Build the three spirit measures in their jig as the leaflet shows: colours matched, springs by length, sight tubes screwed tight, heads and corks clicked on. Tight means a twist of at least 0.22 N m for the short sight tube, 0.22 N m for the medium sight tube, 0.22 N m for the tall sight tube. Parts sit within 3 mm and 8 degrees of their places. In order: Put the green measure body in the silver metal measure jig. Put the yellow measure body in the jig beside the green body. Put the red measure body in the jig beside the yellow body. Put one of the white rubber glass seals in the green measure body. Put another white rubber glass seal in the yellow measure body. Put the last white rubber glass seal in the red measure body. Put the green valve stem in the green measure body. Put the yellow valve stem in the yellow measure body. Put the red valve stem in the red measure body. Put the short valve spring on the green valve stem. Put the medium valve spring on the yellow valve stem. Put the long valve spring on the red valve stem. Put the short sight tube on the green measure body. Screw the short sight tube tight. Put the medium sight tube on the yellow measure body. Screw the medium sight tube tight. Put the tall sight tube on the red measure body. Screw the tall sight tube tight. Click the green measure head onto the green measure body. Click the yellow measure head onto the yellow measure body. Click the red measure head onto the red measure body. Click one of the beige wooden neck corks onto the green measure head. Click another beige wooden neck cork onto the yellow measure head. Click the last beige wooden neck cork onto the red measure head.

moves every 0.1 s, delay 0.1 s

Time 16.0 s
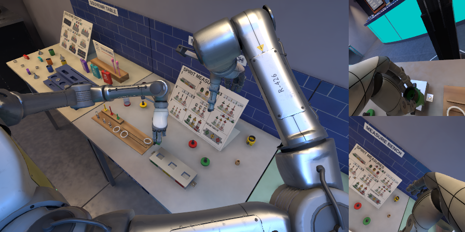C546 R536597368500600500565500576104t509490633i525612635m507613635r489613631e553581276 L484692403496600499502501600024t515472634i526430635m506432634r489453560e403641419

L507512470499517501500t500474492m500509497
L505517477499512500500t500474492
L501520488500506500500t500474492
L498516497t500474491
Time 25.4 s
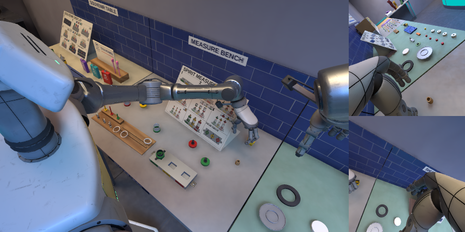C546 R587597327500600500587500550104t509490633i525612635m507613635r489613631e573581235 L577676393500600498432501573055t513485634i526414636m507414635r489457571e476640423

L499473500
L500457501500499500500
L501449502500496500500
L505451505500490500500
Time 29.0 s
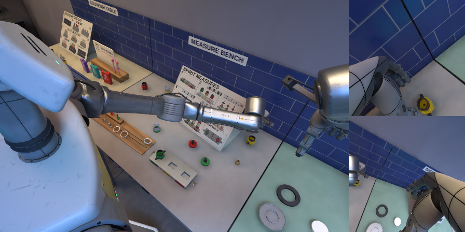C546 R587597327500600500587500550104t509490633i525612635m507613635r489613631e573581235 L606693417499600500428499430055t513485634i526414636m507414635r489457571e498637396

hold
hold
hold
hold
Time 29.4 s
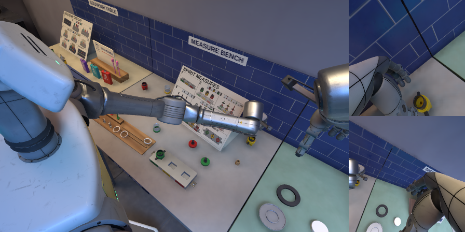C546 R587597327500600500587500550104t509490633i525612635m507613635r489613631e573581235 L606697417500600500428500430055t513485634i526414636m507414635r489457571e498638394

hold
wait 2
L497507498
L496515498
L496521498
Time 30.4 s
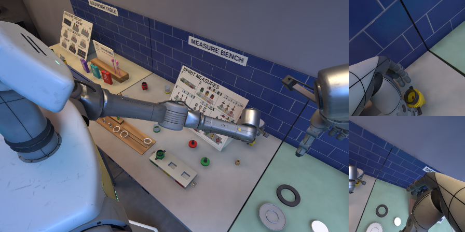C546 R587597327500600500587500550104t509490633i525612635m507613635r489613631e573581235 L606708417500600500428499430055t513485634i526414636m507414635r489457571e500639388

hold
L496499500
hold
hold
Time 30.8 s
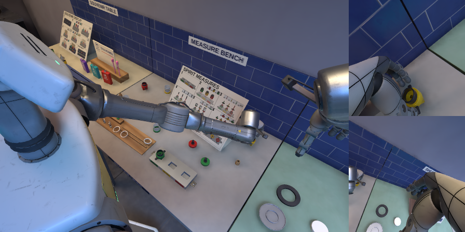C546 R587597327500600500587500550104t509490633i525612635m507613635r489613631e573581235 L606710417500600500428500430055t513485634i526414636m507414635r489457571e501639386

Lt500498500i499502500m500502500
Lt501495500i499506500m500505500
Lm500505500
Lt501496500i500506499m500505500
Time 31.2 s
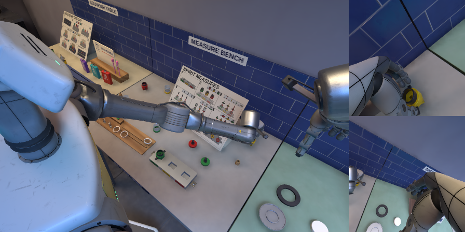C546 R587597327500600500587500550104t509490633i525612635m507613635r489613631e573581235 L606710417500600500428500430048t513482634i525418636m507417635r489457571e501638385

Lt501496500i500506499m500505500
Li500505500m500505500
Lt501497500i500504500m500505500
Lt501497500i500504500m500505500
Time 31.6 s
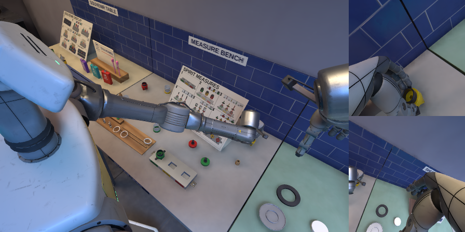C546 R587597327500600500587500550104t509490633i525612635m507613635r489613631e573581235 L606710417500600500428500430037t514478634i525425635m507424635r489457571e501638385

Lt501497500i500504500m500505500
Lt501496500i500504500m500505500
Li500504500m500505500
Lt500501500i500504500m500500499
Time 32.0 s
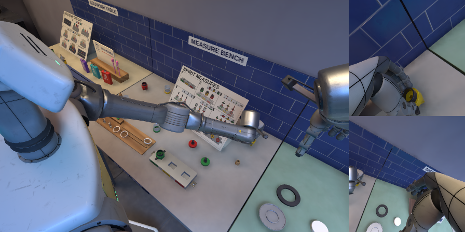C546 R587597327500600500587500550104t509490633i525612635m507613635r489613631e573581235 L606709417500600500428500430029t514475634i525430635m507429636r489457571e501638385

Li500504500m500499499
Lt501494499i500501499m500504499
Lt502483497i499504498m500508498r500500497
Lt501484497
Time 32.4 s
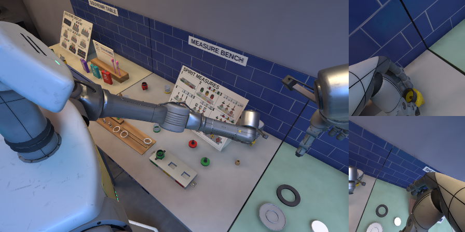C546 R587597327500600500587500550104t509490633i525612635m507613635r489613631e573581235 L606710417500600500428500430028t514475634i526432635m507430635r489457571e501638385

L496497499t501484496i499507498m500508497r500500497
L496490499t501482496i499508498m499510497r500500497
L496483500t501481495i499509497m499510496r500500497
L496480501t501481495r500500497
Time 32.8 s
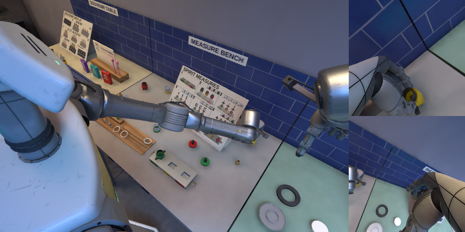C546 R587597327500600500587500550104t509490633i525612635m507613635r489613631e573581235 L606707417500600500428500430025t515473634i526432635m506430635r489457566e501639387

L496482500t501479494i499509497m500511495r500499497
L496488500t501479494m500511496r500499497
L497494499t501479494r500499497
Lt501479494r500499498
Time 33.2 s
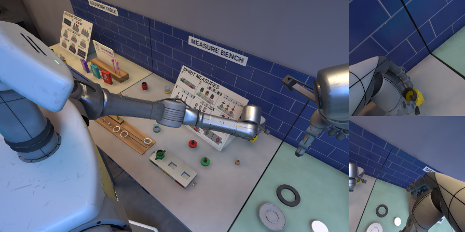C546 R587597327500600500587500550104t509490633i525612635m507613635r489613631e573581235 L606702417500600500428500430025t515473634i526432635m506431635r489456563e498640392

Lt501478493i498509497
L497497500t501478493m500512495r500498499
L497487500t501478494i498510497
L497474500t501479494e500492510
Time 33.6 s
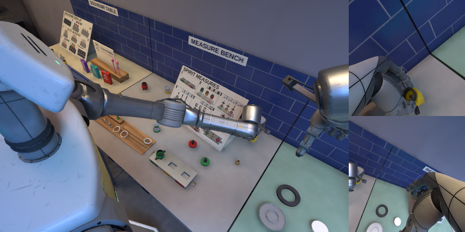C546 R587597327500600500587500550104t509490633i525612635m507613635r489613631e573581235 L606701417500600500428500430025t515472634i526432635m507430635r489454561e498639392

L498459500t501478494e500488515
L498449500t502475492i498511496m499514494e502484515
L497443499500502500500t502473491i498512496e502483515
L496443497500504500500t502473491e502482515
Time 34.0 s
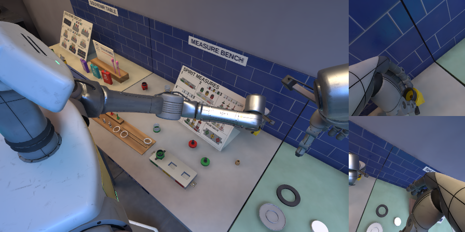C546 R587597327500600500587500550104t509490633i525612635m507613635r489613631e573581235 L606684417500600500428500430024t515472634i526432635m506431635r489453560e497637399

L492453492500510501500t502473492m500514494
L488465488499516501500t502474492
L485479487499519501500t502474492
L485489487500520500500t502474491
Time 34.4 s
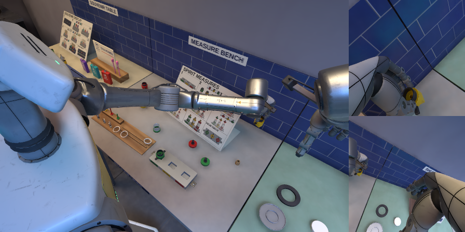C546 R587597327500600500587500550104t509490633i525612635m507613635r489613631e573581235 L603667413500600500418501443024t515472634i526432635m507431635r489453560e494633407

L485496486500520500500t502474491
L486499486499520500500t502474491
L486502486499520501500t502474492
L485504485499520501500t502474492
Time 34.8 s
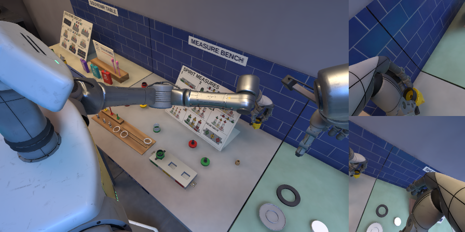C546 R587597327500600500587500550104t509490633i525612635m507613635r489613631e573581235 L597666408501600501405501468024t515472634i526432635m507431635r489453560e488636413

L485505486499520500500t502474492
L485506486499520500500t502474491
L485506486500520500500t502474491e490500511
L486506485500520500500t502474491
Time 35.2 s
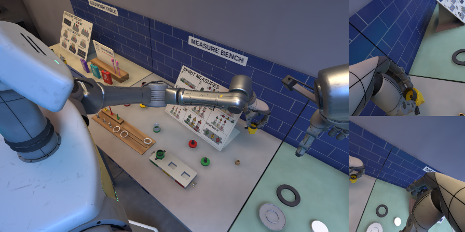C546 R587597327500600500587500550104t509490633i525612635m507613635r489613631e573581235 L591669402500600501400500495024t515472634i526432635m507431635r489453560e482639418

L486506486499520500500t502474492
L486506486499520500500t502474492m499515493
L485506487499520500500t502474492
L486506485499520500500t502474491
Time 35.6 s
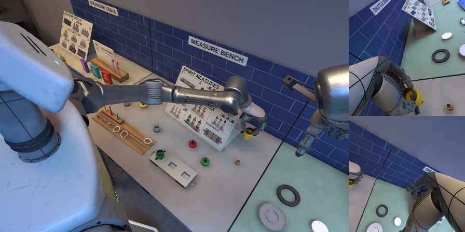C546 R587597327500600500587500550104t509490633i525612635m507613635r489613631e573581235 L586671396501600501403501523024t515472634i526433635m506431635r489453560e478639422

L486506486499520500500t502474492
L486506486500520500500t501474492
L486506486500519500500t501474492
L487505487499518501500t501474492
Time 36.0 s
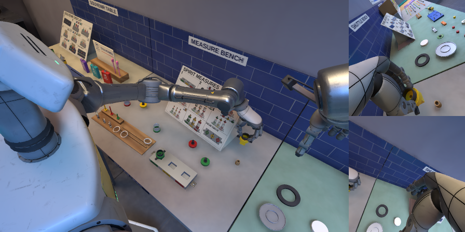C546 R587597327500600500587500550104t509490633i525612635m507613635r489613631e573581235 L581674390502600501413501550024t515472634i526433635m506431635r489453560e475638425

L489504490499515501500t501474492
L492502493500511500500t501474492
L495501496t501474492
Lt501473492
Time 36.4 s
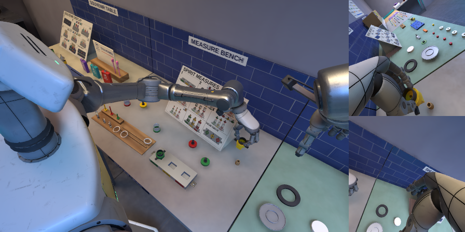C546 R587597327500600500587500550104t509490633i525612635m507613635r489613631e573581235 L577676386502600501424500565024t515472634i526433635m506431635r489453560e475638425

L498499500499500500500t501473492
Lt501473492
Lt501473491
Lt501473491
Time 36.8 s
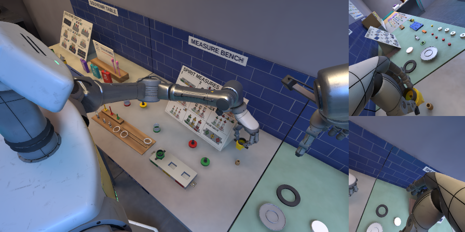C546 R587597327500600500587500550104t509490633i525612635m507613635r489613631e573581235 L577676386501600500424501566024t515472634i526433635m506431635r489453560e474638426

Lt501473491
L499499500t501474491
Lt501474491
L499499500t501474491
Lt501474492
Lt500474492
Lt500474492
Lt500474492 B498503500
Lt500474491 B493511499
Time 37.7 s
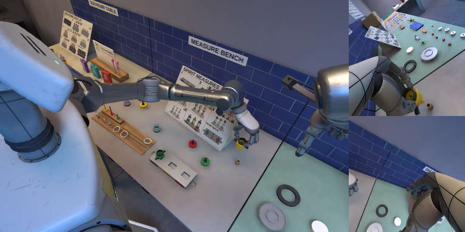C546 R587597327500600500587500550104t509490633i525612635m507613635r489613631e573581235 L577676386501600500424501565024t515472634i526433635m506431635r489453560e475638425

Lt500473491 B485522499
L495498502500500500500t500474491 B477534499
Lt500474491 B471543499
Lt500474491 B467550498
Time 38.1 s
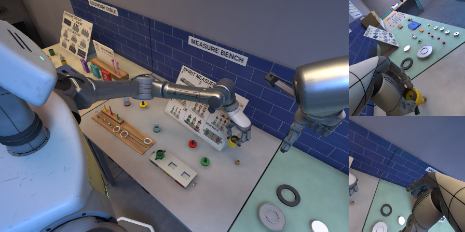C546 R577598332499600500587500549104t509490633i525612635m507613635r489613631e564581240 L567677391501600501425500566024t515472634i526433635m506431635r489453560e466638430

Lt500474492 B465553498
Lt500474492 B465552498
Lt500474492 B467548498
Lt500474491m501515493 B471542498
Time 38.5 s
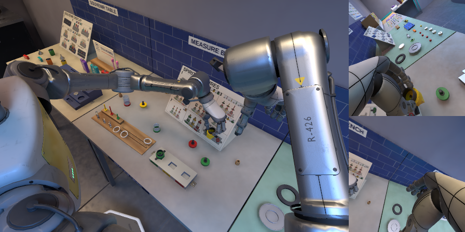C546 R552597344500600500587500549104t509490633i525612635m507613635r489613631e541581250 L543676402501600500425501566024t515472634i526433635m506431635r489453560e445638441

Lt500474491 B478533499
Lt500474492 B485522500
Lt500473492m499514494
Lt500473492
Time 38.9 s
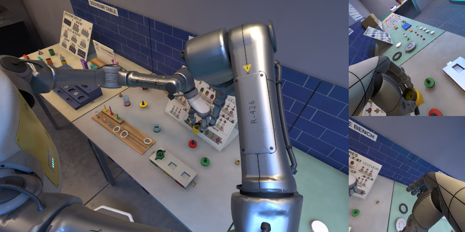C546 R539597350500600500587500549104t509490633i525612635m507613635r489613631e525581257 L530676409501600500425501566024t515473634i526433635m508431635r489453560e430638448

Lt500473492
Lt500473492
Lt500473492
Lt500473491
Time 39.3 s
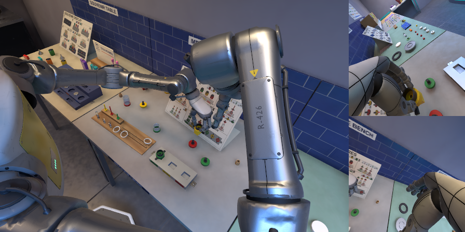C546 R541598349499600500587500549104t509490633i525612635m507613635r489613631e525581257 L532677408501600501425500566024t515473634i526433635m507431635r489453560e429638448

L496498502t500473491
Lt500473491
Lt500473491
Lt500473491
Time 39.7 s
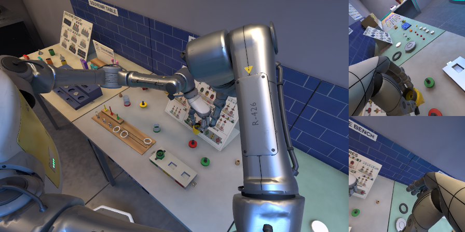C546 R540597349500600500587500549104t509490633i525612635m507613635r489613631e525581257 L531676409501600500425501566024t515472634i526433635m507431635r489453560e429638448

Lt500473491
L496499499500502500500t500473491
L493501496500506500500t500473491
L490503493500511499500t500473491
